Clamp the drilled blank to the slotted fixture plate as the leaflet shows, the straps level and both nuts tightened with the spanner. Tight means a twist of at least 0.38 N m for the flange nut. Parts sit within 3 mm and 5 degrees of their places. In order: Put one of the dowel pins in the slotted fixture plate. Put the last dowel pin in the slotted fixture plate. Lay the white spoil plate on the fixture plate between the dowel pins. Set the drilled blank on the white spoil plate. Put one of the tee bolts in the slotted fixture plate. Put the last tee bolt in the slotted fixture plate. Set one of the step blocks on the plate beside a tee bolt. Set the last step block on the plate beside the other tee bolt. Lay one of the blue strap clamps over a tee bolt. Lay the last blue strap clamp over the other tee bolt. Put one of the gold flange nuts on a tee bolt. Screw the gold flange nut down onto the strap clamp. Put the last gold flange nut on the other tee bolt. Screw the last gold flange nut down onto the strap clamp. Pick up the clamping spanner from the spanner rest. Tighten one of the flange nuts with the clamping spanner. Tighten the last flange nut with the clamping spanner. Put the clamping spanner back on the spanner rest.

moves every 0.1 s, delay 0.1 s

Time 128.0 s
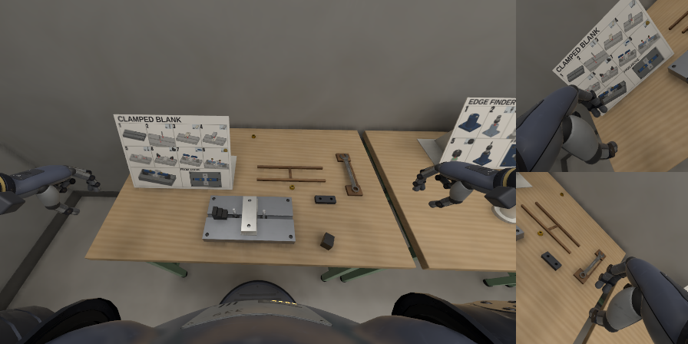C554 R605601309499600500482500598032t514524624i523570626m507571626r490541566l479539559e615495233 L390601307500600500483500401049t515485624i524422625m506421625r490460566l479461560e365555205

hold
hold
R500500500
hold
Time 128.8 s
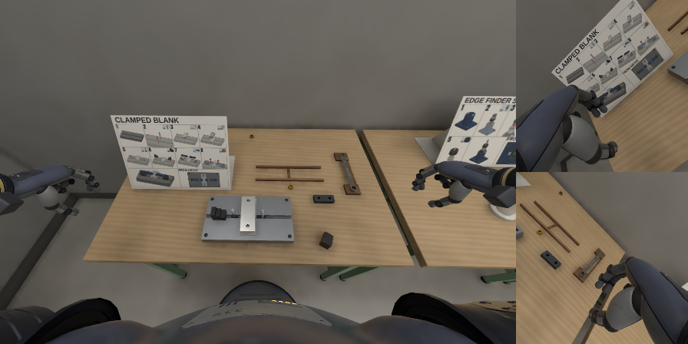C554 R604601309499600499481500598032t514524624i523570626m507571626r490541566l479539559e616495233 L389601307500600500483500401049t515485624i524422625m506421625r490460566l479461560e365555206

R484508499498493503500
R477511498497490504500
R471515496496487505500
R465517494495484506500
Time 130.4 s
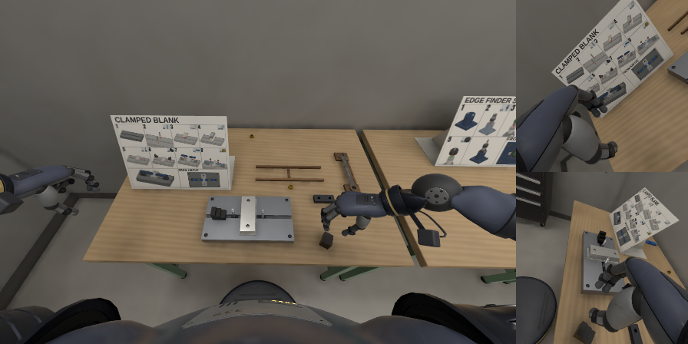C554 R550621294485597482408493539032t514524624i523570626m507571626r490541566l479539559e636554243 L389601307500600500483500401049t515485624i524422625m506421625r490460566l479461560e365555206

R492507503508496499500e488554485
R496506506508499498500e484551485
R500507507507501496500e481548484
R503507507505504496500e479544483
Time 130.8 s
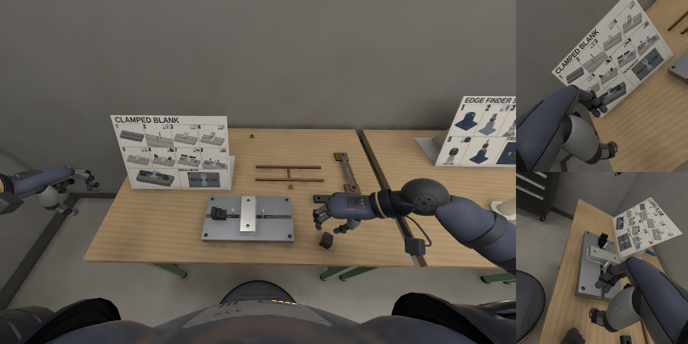C554 R547624297488599495406491534032t514524624i523570626m507571626r490541566l479539559e629583236 L389601307500600500483500401049t515485624i524422625m506421625r490460566l479461560e365555206

R506507506504506496500e478538483
R509508505503507495500e478534483
R510507504502507495500e478529484
R511507503501507496500e480524485
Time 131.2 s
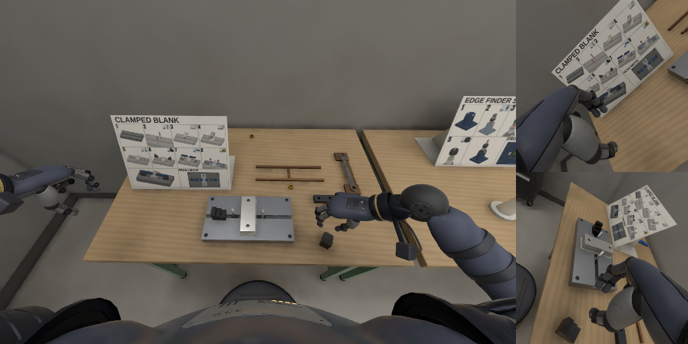C554 R550627300494600500409494542032t514524624i523570626m507571626r490541566l479539559e622595230 L389601307500600500483500401049t515485624i524422625m506421625r490460566l479461560e365555206

R510506501500507496500e482519487
R509506500500507496500e485515489
R507504500500505497500e488511491
R505503499500504498500e492507494
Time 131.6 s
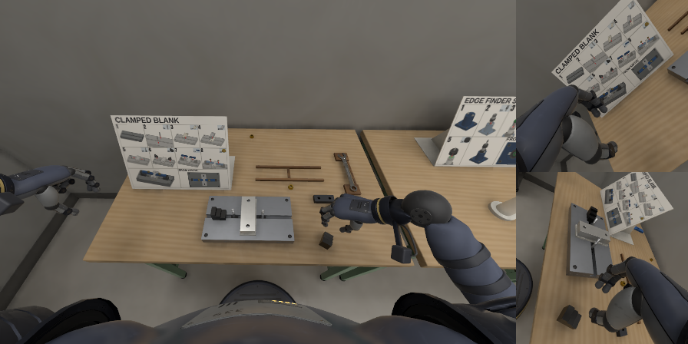C554 R555630300499600500414499551032t514524624i523570626m507571626r490541566l479539559e613605223 L390601307500600500483500401049t515485624i524422625m506421625r490460566l479461560e365555206

R503502500e496504497
Re499502500
hold
R500499500
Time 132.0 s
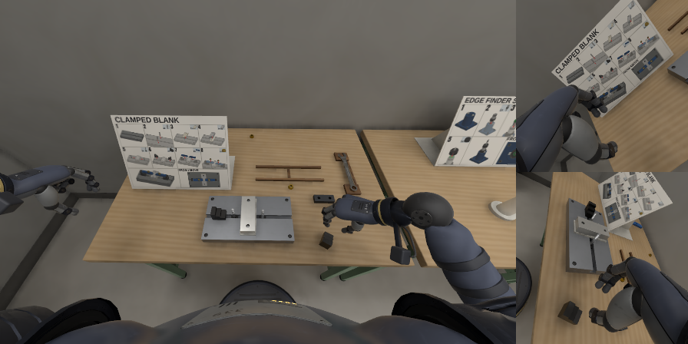C554 R556631300500600500415500553032t514524624i523570626m507571626r490541566l479539559e612606223 L389600307500600500483500401049t515485624i524422625m506421625r490460566l479461560e365555206

hold
hold
R500502500
R500513500t501491500i500509500m500508500
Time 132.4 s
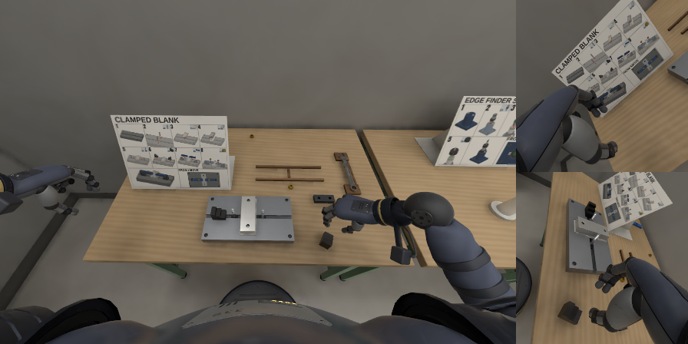C554 R556630300500600500415500553032t514524624i523570626m507571626r490541566l479539559e612606223 L389600307500600500483500401049t515485624i524422625m506421625r490460566l479461560e365555206

R500524500t501489500i500511500m500511500
R500531499
R500532499t500495500
R500527499
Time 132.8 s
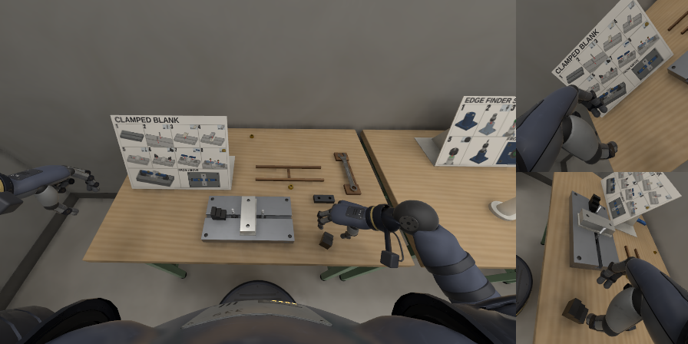C554 R556643300500600500415500553053t515513625i523581626m507581626r490541566l479539559e609608218 L389600307500600500483500401049t515485624i524422625m506421625r490460566l479461560e365555206

R500519500500500500500e492505495
R500510500
hold
R500500500
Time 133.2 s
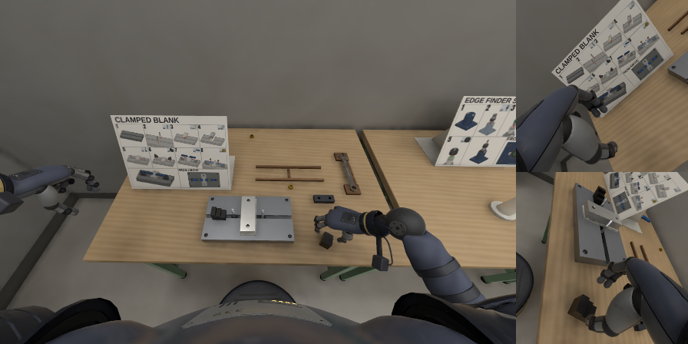C554 R556648300500600500415500553054t515512625i523581626m507581626r490541566l479539559e606609217 L389601307500600500483500401049t515485624i524422625m506421625r490460566l479461560e365555206

hold
R501502500
R504512499
R507521498
R506523498
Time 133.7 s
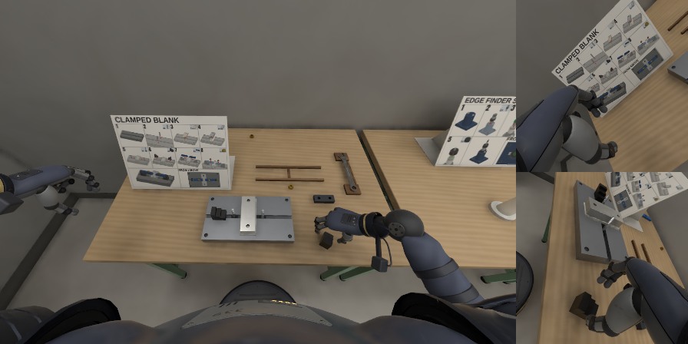C554 R557653300500600500415500553054t515512625i523581626m507581626r490541566l479539559e606609215 L390601307500600500483500401049t515485624i524422625m506421625r490460566l479461560e365555206

R503520498
R500518499
R500516500
R500510500
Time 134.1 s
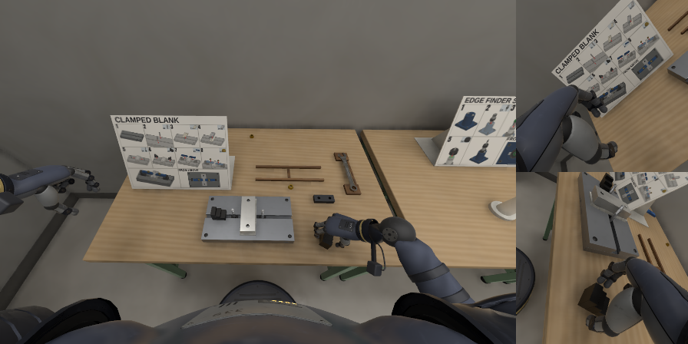C554 R558660299500600500415500553054t515512625i523581626m507581626r490541566l479539559e605609214 L389601307500600500483500401049t515485624i524422625m506421625r490460566l479461560e365555206

R500503500500499500500
R500500500
R500500500500500500500
R500500500t500506500i500496500m500495500
Ri500495500m500494500
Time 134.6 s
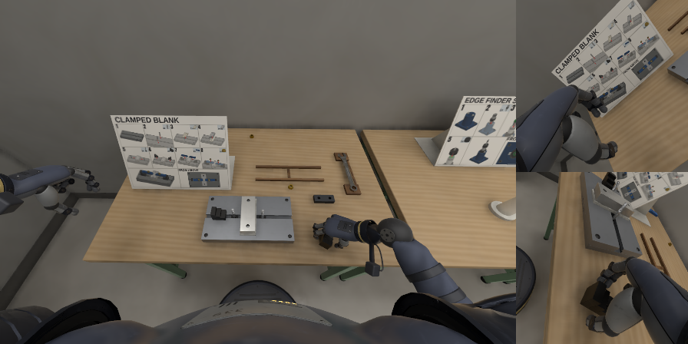C554 R558662299500600500415500552054t515512625i523581626m507581626r490541566l479539559e604610214 L389601307500600500483500401049t515485624i524422625m506421625r490460566l479461560e365555206

Rt500506500i500495500m500494500
Rt500505500i500495500m500494500
Rt500504500i500495500m500494500
Rt500504500i500495500m500494500
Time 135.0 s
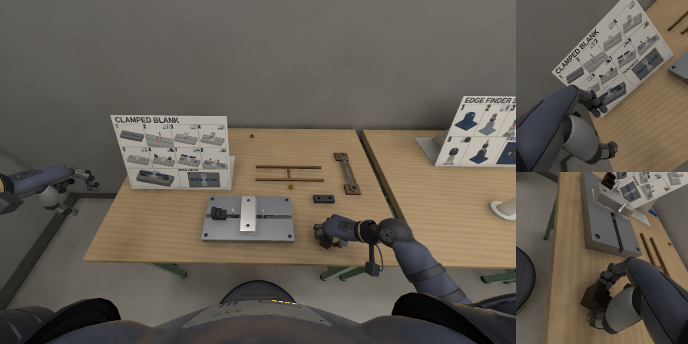C554 R558662299500600500415500552041t515519625i523575626m507575626r490541566l479539559e604610214 L389601307500600500483500401049t515485624i524422625m506421625r490460566l479461560e365555206

Rt500504500i500495500m500494500
Rt500505500i500495500m500494500
Rt500505500i500494500m500499499
Rt500501500i500494500
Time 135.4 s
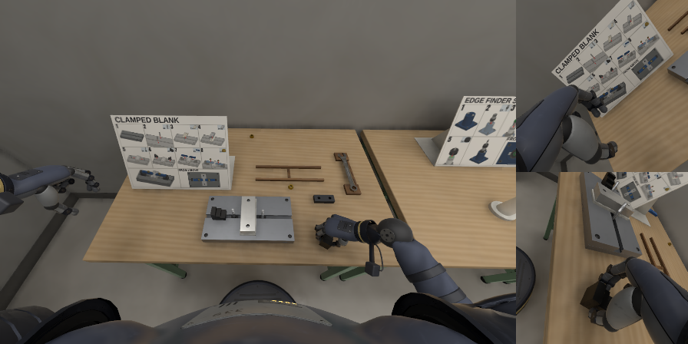C554 R558662299500600500415500552029t515524625i524568626m507568626r490541566l479539559e604610214 L390601307500600500483500401049t515485624i524422625m506421625r490460566l479461560e365555206

Rt500507498i500497499m499494498
Rt501517495i499492497m499489496r500500497l500500498
Rt502528491i498488496m499485495
Rt503529490i498486496m500485494l501500497
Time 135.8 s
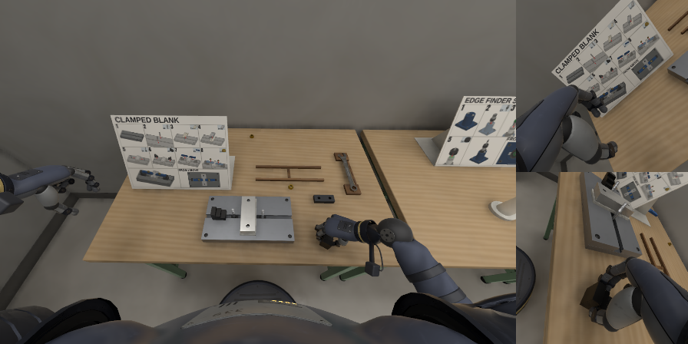C554 R558662299500600500415500552027t515525624i524567625m506567625r490541564l479539558e604610214 L390601307500600500483500401049t515485624i524422625m506421625r490460566l479461560e365555206

Rr500500497
Rl501501498
Rr499500497l500500498
Rr499500497l500500498
hold
R500498500r500501497l500501498
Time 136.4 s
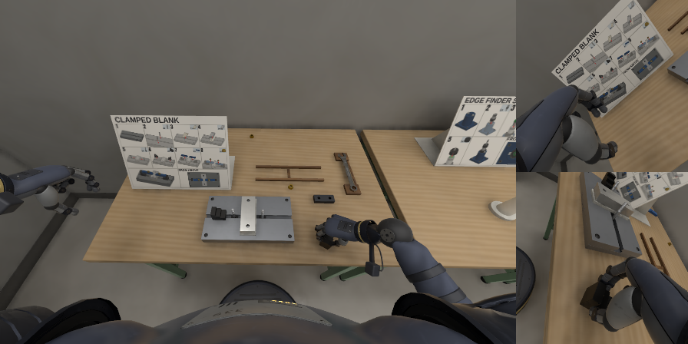C554 R558662299500600500415500552026t515526624i524567625m507567625r490540560l479540554e604610214 L389601307500600500483500401049t515485624i524422625m506421625r490460566l479461560e365555206

R500491500500498500500
R499481501500494500500e508496508
R497469502500485500500r500501498l500501498e516492520
R495462503500477500500e522489532
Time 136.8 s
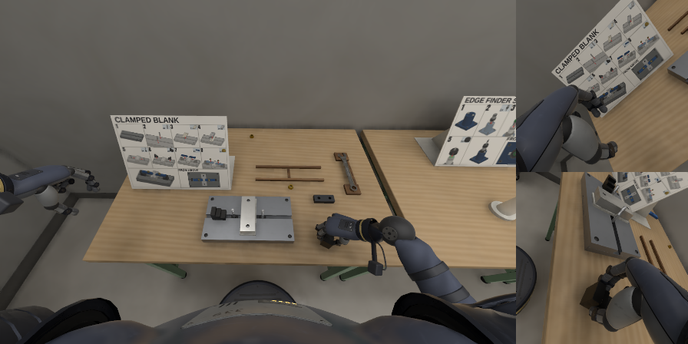C554 R557657299500600500411500547026t516526624i524567625m507567625r490541557l479541552e608608218 L389601307500600500483500401049t515485624i524422625m506421625r490460566l479461560e365555206

R491469505500472500500e518493540
R486482507500471500500
R483491509499470501500
R481494510499470501500
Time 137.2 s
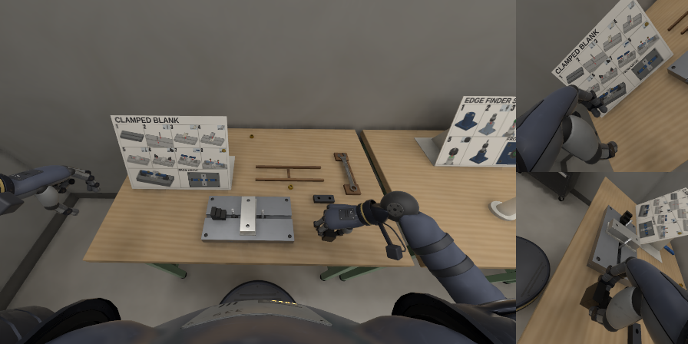C554 R553646301500600500400500507026t516526624i524567625m507567625r490542556l478541551e612607237 L389601307500600500483500401049t515485624i524422625m506421625r490460566l479461560e365555206

R480496510500471500500
R478498510500471500500
R477499511500470501500
R477498511500470501500
